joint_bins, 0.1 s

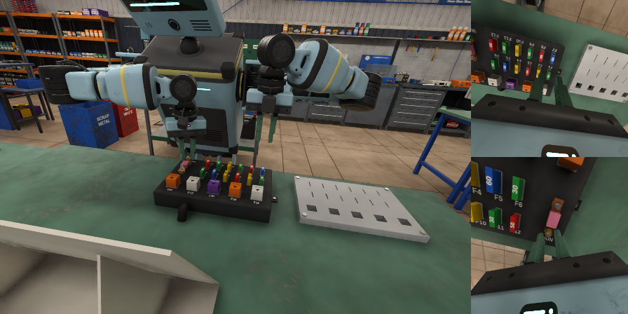R joints 121 3 -88 111 -88 92 78, 340 59 73, 0 0 -100, 50 -87 0, 19. L joints 126 68 -73 132 -72 106 -113, 360 291 171, 0 0 -100, 0 100 0, 21. Torso joints 380. Base. Camera 905 290 371, -89 -12 -44, -16 98 6

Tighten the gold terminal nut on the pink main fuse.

128 128 128 128 128 128 128 45 128 128 128 128 128 128 128 47 128 128 128 128
